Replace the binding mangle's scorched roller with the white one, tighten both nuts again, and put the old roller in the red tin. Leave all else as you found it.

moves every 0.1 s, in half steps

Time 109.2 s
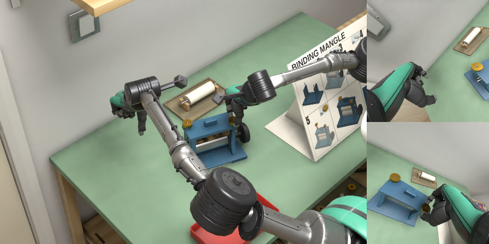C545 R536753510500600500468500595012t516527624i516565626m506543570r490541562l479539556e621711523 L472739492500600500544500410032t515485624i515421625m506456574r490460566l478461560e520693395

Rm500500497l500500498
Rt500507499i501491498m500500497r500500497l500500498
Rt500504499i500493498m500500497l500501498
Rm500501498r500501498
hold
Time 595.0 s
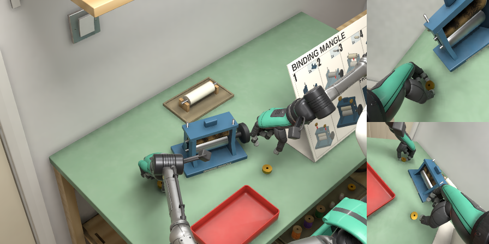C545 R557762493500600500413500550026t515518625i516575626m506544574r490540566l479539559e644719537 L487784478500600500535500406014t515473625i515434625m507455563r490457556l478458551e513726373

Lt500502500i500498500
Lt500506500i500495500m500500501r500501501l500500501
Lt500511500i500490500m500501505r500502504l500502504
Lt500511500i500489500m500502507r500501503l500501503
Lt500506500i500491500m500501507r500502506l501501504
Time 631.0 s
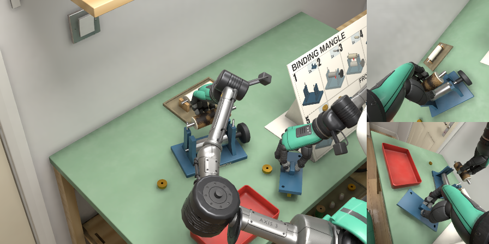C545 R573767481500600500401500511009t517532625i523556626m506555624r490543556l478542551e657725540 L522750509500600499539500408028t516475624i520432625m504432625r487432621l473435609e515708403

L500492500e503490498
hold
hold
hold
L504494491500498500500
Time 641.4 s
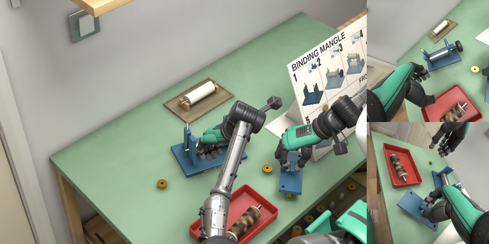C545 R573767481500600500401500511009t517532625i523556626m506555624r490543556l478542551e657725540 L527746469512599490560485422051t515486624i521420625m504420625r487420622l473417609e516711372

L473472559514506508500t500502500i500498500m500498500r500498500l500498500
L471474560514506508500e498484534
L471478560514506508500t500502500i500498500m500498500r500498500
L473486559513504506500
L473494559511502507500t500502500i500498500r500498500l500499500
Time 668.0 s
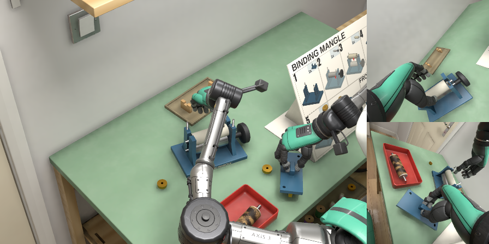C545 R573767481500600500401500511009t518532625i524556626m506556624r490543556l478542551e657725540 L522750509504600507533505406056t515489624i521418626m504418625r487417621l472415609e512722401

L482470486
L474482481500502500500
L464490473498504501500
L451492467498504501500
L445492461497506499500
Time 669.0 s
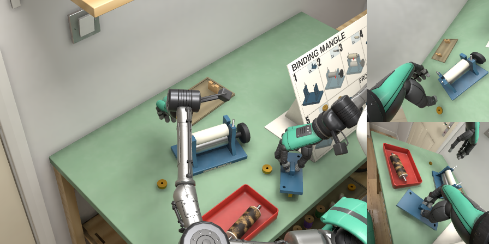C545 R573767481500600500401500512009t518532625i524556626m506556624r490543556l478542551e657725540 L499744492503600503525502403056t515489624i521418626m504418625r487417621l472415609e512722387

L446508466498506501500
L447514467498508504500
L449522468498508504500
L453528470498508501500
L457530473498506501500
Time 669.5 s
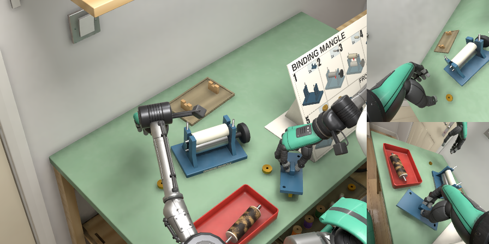C545 R573767481500600500401500511009t518532625i524556626m506556624r490543556l478542551e657725540 L485749483501600501518501402056t515489624i521418626m504418625r487417621l472415609e512725382

L462530477499506503500
L468528480
L475530483
L484530486498500501500
L488534489e501504490
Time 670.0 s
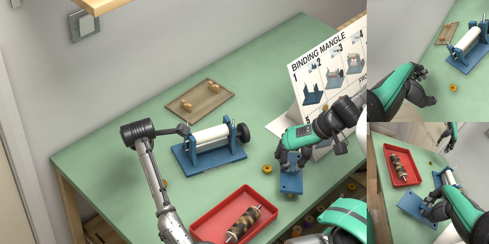C545 R573767481500600500401500511009t518532625i524556626m506556624r490543556l478542551e657725540 L477757478500600500515500401056t515489624i521418626m504418625r487417621l472415609e512728380

L489534490
L490532492
L494530494
L497526495
L498516497
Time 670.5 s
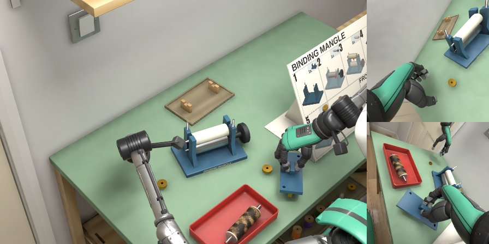C545 R573767481500600500401500511009t518532625i524556626m506556624r490543556l478542551e657725540 L475766476500600500515500401056t515489624i521418626m504418625r487417621l472415609e512730378

L499506498
hold
hold
R498490501
R497484502500502500500
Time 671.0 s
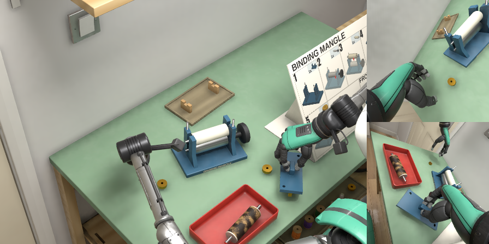C545 R573766481500600500401500512009t518532625i524556626m506556624r490543556l478542551e657725540 L474767476500600500515500401056t515489624i521418626m504418625r487417621l472415609e512730377

R495478503500504500500
R496476505500504500500
R496474505500504500500
R493474504500504500500
R490472504500506500500
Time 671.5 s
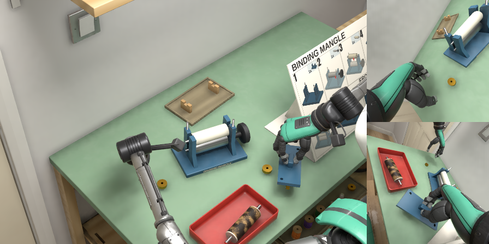C545 R571761482500600500401500516009t518532625i524556626m506556624r490543556l478542551e655723540 L474767476500600500515500401056t515489624i521418626m504418625r487417621l472415609e512730377

R490472504500506500500
R490470506500506500500
R488470507500508500500
R486470508500508500500
R485472509501508502500
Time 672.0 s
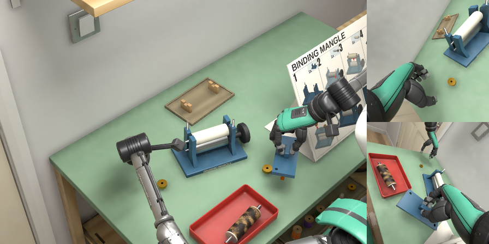C545 R568753484500600500402500522009t518532625i524556626m506556624r490543556l478542551e652719539 L474767476500600500515500401056t515489624i521418626m504418625r487417621l472415609e512730377

R483474511501510502500
R483478511500510500500
R483478511500512500500
R481478512500512500500
R479478511500514500500
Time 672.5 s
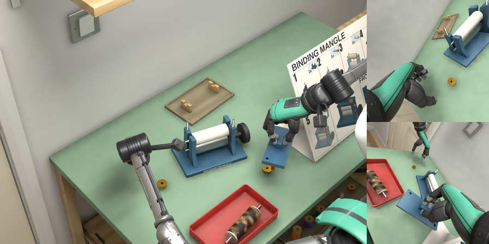C545 R563748487500600500405500532009t518532625i524556626m506556624r490543556l478542551e649716537 L474767476500600500515500401056t515489624i521418626m504418625r487417621l472415609e512730377

R477478512500514500500
R473478514500516500500
R473476517501518502500
R473478517503518501500
R472480515500518500500
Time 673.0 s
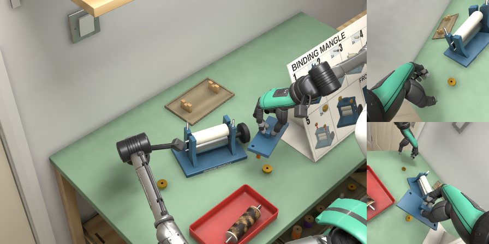C545 R556743492500600500411500546009t518532625i524556626m506556624r490543556l478542551e643712535 L474767476500600500515500401056t515489624i521418626m504418625r487417621l472415609e512730377

R471482513500520500500
R469482515500520500500
R469482515500520500500
R469484515501520502500
R467486516501520502500
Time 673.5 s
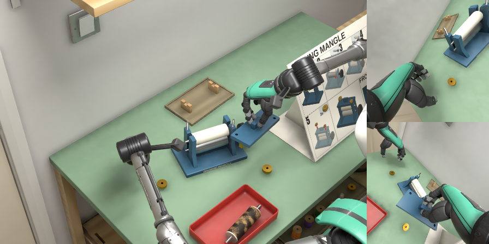C545 R547739496500600500421500562009t518532625i524556626m506556624r490543556l478542551e635709531 L474767476500600500515500401056t515489624i521418626m504418625r487417621l472415609e512730377

R467490516501520502500
R467492516500518500500
R469494515500518500500
R470496516500518500500
R468498517500518500500
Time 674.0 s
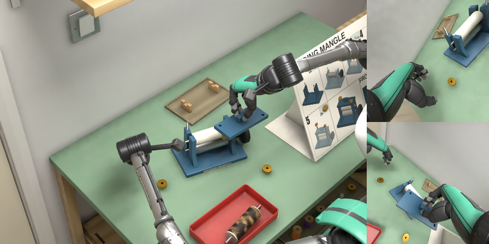C545 R538738500501600499433501574009t518532625i524556626m506556624r490543556l478542551e628707526 L474767476500600500515500401056t515489624i521418626m504418625r487417621l472415609e512730377

R465496519500520500500
R465496519499520498500
R464496518499520498500
R464498518499520498500
R466498517498518497500
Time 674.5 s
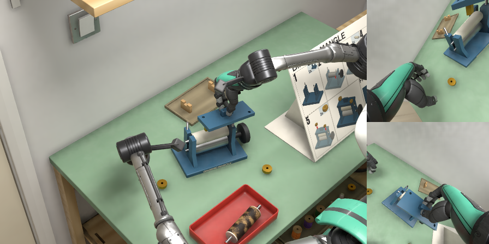C545 R529738505502600498448503585009t518532625i524556626m506556624r490543556l478542551e619706519 L474767476500600500515500401056t515489624i521418626m504418625r487417621l472415609e512730377

R470500516498514497500
R473498514499512498500
R477496512500510500500
R482496509500508500500
R485496507
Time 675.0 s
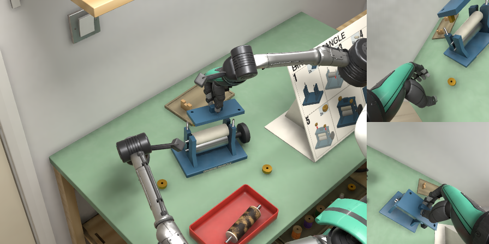C545 R522738509504600496456505590009t518532625i524556626m506556624r490543556l478542551e612706512 L474767476500600500515500401056t515489624i521418626m504418625r487417621l472415609e512730377

R489502505
R492506503
R494514501
R495518503
R497520502
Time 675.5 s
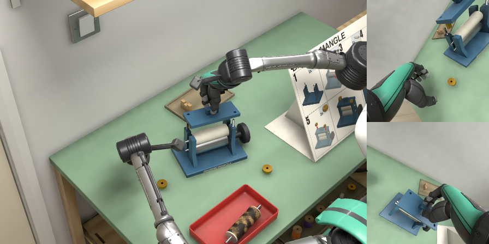C545 R520742509504600496456505590009t518532625i524556626m506556624r490543556l478542551e611707511 L474767476500600500515500401056t515489624i521418626m504418625r487417621l472415609e512730377

R500516500
R502508499
hold
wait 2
R499498498
R499498498502502499500
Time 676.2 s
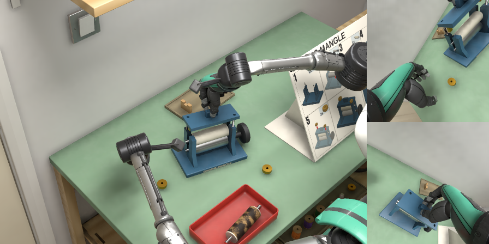C545 R520744509504600496456505590009t518532625i524556626m506556624r490543556l478542551e611709512 L474767476500600500515500401056t515489624i521418626m504418625r487417621l472415609e512730377

R499498498505502497500
R499498498506500499500
R498498497506500499500
R501500497506500499500
R501502497
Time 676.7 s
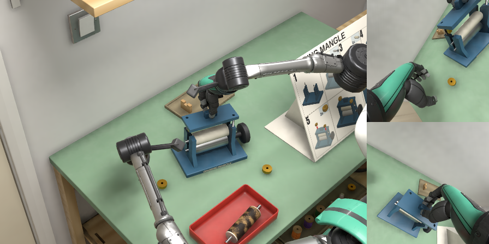C545 R519744509506600501457501590009t518532625i524556626m506556624r490543556l478542551e609708510 L474767476500600500515500401056t515489624i521418626m504418625r487417621l472415609e512730377

R501502497502500499500
R500504500
R500504500
R500504500
R500502500t502519494i496486494
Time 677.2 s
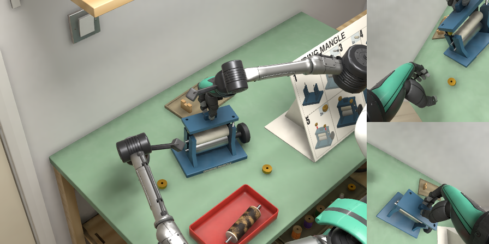C545 R519746509506600502457501590009t518532625i524556626m506556624r490543556l478542551e609709510 L474767476500600500515500401056t515489624i521418626m504418625r487417621l472415609e512730377

hold
hold
R502498499
hold
hold
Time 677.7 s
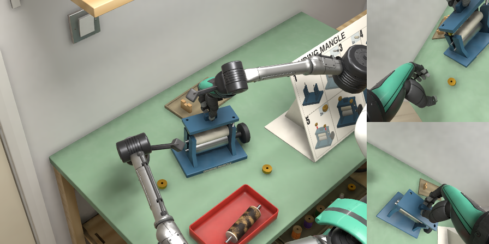C545 R519746509506600502457501590009t518532625i523556626m506556624r490543556l478542551e609709510 L474767476500600500515500401056t515489624i521418626m504418625r487417621l472415609e512730377

hold
R502498499
R502500499
R502502499
R502502499
R502502499
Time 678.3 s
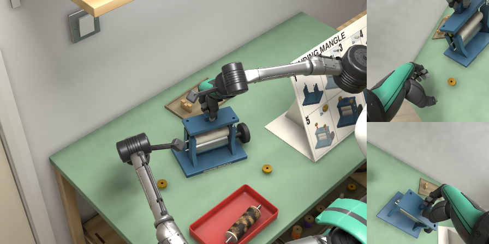C545 R519747509506600502457501590009t518532625i523556626m506556624r490543556l478542551e609709510 L474767476500600500515500401056t515489624i521418626m504418625r487417621l472415609e512730377

R500502500
R500502500
R502502499
R502502499
R502504499
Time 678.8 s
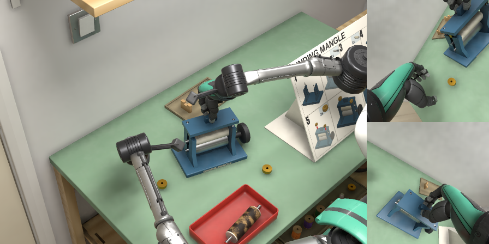C545 R519749509506600502457501590009t518532625i523556626m506556624r490543556l478542551e609710510 L474767476500600500515500401056t515489624i521418626m504418625r487417621l472415609e512730377

R502504499
R502504499
R501504502
R501504502t501519494i498487495
R502504499
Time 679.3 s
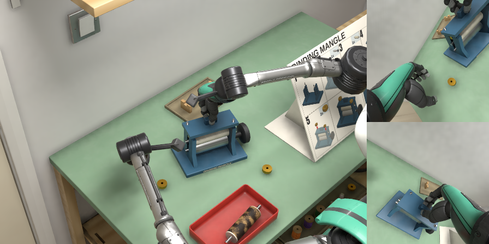C545 R519750509506600502457501590009t518532625i523556626m506556624r490543556l478542551e609711511 L474767476500600500515500401056t515489624i521418626m504418625r487417621l472415609e512730377

R502504499
R502504499
R502504499
R502504499
R502504499
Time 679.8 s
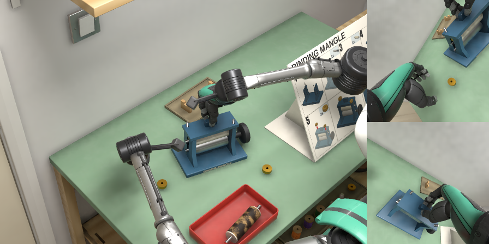C545 R520752509506600502457501590009t517532625i523556626m506556624r490543556l478542551e609711511 L474767476500600500515500401056t515489624i521418626m504418625r487417621l472415609e512730377

R502502499
R502502499
hold
R502504499
R500498500
hold
hold
R502498499
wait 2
Rt501511497i499492497m500497499
Rt500501500i500499500m500499500
Rt500499500i500501500m500501500
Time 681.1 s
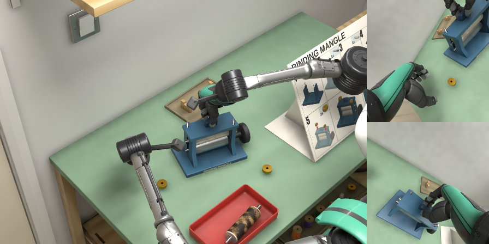C545 R520753509506600502457501590011t517530626i523557627m507556624r490543556l478542551e609712511 L474767476500600500515500401056t515489624i521418626m504418625r487417621l472415609e512730377

R501500497t500499500i500502500m500502500
Rt500499500i499502500m500502500
Rt500498500i499502500m500503500
Rt499494499i500510499m500508500r500499502l500499501
Rt499490499i501514499m500514501r500498506l501498505
Rt498491499i501514499m500514501r500499505l500499504
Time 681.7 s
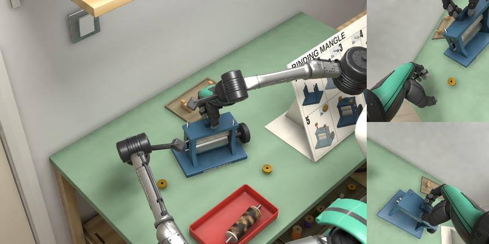C545 R520753509506600502457501590032t516523625i523569626m507569625r490541560l478540554e609712511 L474767476500600500515500401056t515489624i521418626m504418625r487417621l472415609e512730377

Ri501508500m500508501r500499503l501498504
Rr500500502l501498503
Rr500500502l501499503
Rr500500502
Rr500500502
Rr500500502l500500501
Rr500500502l500500501
Rl500500501
Rr500499501
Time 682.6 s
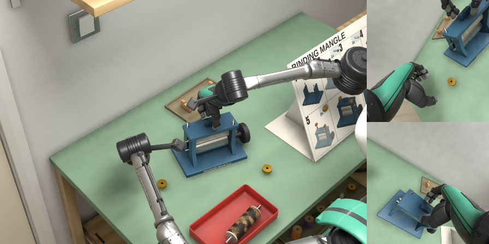C545 R520753509506600502457501590041t515519625i523575626m507574625r490540566l479539559e609712511 L474767476500600500515500401056t515489624i521418626m504418625r487417621l472415609e512730377

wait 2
R501488502
R501476502
R501468502
R502468499
R507466496499498503500
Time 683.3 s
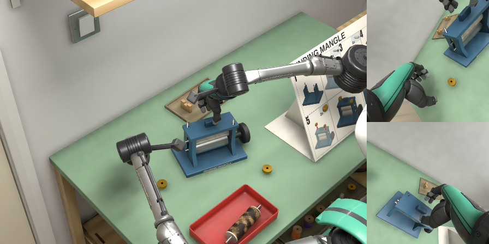C545 R520747509506600502457501590041t515519625i523575626m507574625r490540566l479539559e609709510 L474767476500600500515500401056t515489624i521418626m504418625r487417621l472415609e512730377

R516466492499494506500
R529470489496488509500
R537478484496482509500
R541490482499480506500
R542498481498478501500
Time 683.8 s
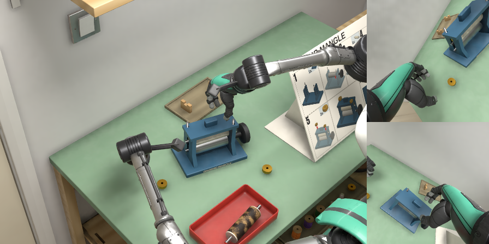C545 R527741506500600501446499584041t515519625i523575626m507574625r490540566l479539559e618706519 L475767476500600500515500401056t515489624i521418626m504418625r487417621l472415609e512730377

R545504481500476500500
R548508482500476500500
R551510480499474498500
R553512479499474498500
R551516480499474498500
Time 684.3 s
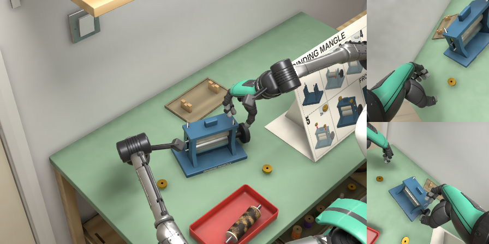C545 R540743501499600501429499570041t515519625i523575626m507574625r490540566l479539559e630708528 L474767476500600500515500401056t515489624i521418626m504418625r487417621l472415609e512730377

R548518482499474498500
R543520483499474498500
R543520483499476498500
R542526484499478498500
R538532486500480500500
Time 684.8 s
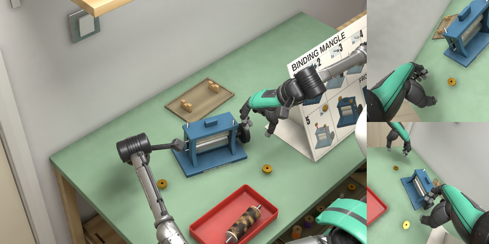C545 R551749496500600500415500552041t515519625i523575626m507574625r490540566l479539559e641713534 L474767476500600500515500401056t515489624i521418626m504418625r487417621l472415609e512730377

R535540485500480500500
R534544486499480498500
R529548489499484498500
R522548491500488500500
R515544493500492500500
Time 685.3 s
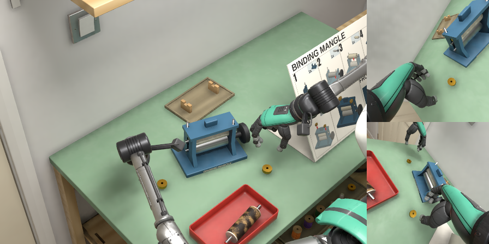C545 R559761493500600501408500538041t515519625i523575626m507574625r490540566l479539559e648719538 L474767476500600500515500401056t515489624i521418626m504418625r487417621l472415609e512730377

R510540496
R504534500500498500500
R503532501
R500530500
R500524500
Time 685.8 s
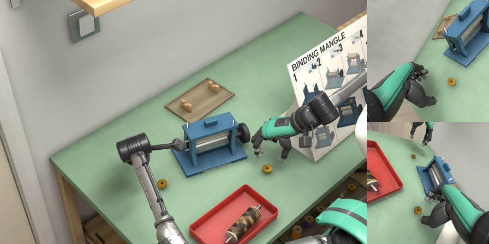C545 R561770492500600501407500536041t515519625i523575626m507574625r490540566l479539559e650724539 L474767476500600500515500401056t515489624i521418626m504418625r487417621l472415609e512730377

R500514500
hold
R500500500
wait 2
Rt500497501i500504501m499496498
Rt499488501i497515501m498483487
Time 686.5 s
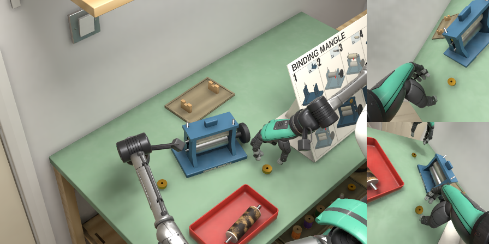C545 R560772492500600501407500536043t515517625i523577626m506571624r490540566l479539559e649725539 L474767476500600500515500401056t515489624i521418626m504418625r487417621l472415609e512730377

Rt500477500i495524500m499471467
Rt500474498i494525497m500477459
Rt500481497i494515496m501489466
Rt500491498m501498486
Ri498502499m501499494
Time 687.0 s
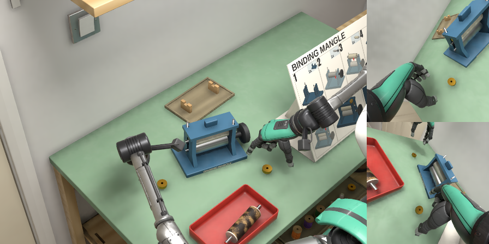C545 R560772492500600501407500536070t515489623i515605624m506544578r490540566l479539559e649725539 L474767476500600500515500401056t515489624i521418626m504418625r487417621l472415609e512730377

Rm500500497
hold
Rm500500498
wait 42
R500500500t500504501i500494502
R500504500
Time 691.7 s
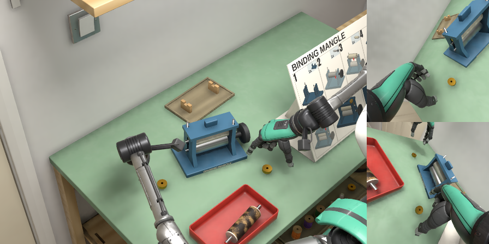C545 R560772492500600501407500536070t515489623i515604624m506543574r490540566l479539559e649725539 L474767476500600500515500401056t515489624i521418626m504418625r487417621l472415609e512730377

R500508500t500508501i500491501
R501510502t500507500i500493500
R501510502498500501500t500508500i500493500
R500512500t500510500i500491500
R500512500t500512500i500494500
